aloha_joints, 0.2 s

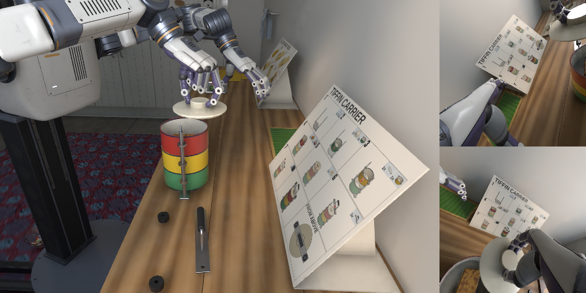R joints 103 26 -85 100 -111 85 -111, 574 -29 260, 1 0 -100, 99 10 1, 37, tips 15 18 125, 24 71 126, 7 69 125, -10 42 56, -22 42 51. L joints 109 57 -102 108 79 -60 39, 578 221 201, 0 0 -100, -96 30 0, 96, tips 15 35 108, 21 -128 108, 4 -128 109, -12 -129 106, -31 -124 85. Torso joints 629. Base. Camera 867 -586 473, -35 81 -47, 91 41 1
[1.894, 0.993, -1.779, 1.888, 1.371, -1.049, 0.680, 1.00, 0.015, 0.035, 0.108, 0.021, -0.128, 0.108, 0.004, -0.128, 0.109, -0.012, -0.129, 0.106, -0.031, -0.124, 0.085, 1.799, 0.453, -1.480, 1.753, -1.942, 1.486, -1.936, 0.39, 0.015, 0.018, 0.125, 0.024, 0.071, 0.126, 0.007, 0.069, 0.125, -0.010, 0.042, 0.056, -0.022, 0.042, 0.051, 0.629, 0.000, 0.000, 0.000]

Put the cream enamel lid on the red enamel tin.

[1.894, 0.993, -1.779, 1.887, 1.370, -1.049, 0.680, 1.00, 0.015, 0.035, 0.108, 0.021, -0.128, 0.108, 0.004, -0.128, 0.109, -0.012, -0.129, 0.106, -0.030, -0.124, 0.084, 1.801, 0.422, -1.483, 1.893, -1.944, 1.549, -1.777, 0.23, 0.016, 0.031, 0.123, 0.023, 0.064, 0.125, 0.006, 0.064, 0.123, -0.010, 0.042, 0.057, -0.021, 0.041, 0.052, 0.629, 0.000, 0.000, 0.000]
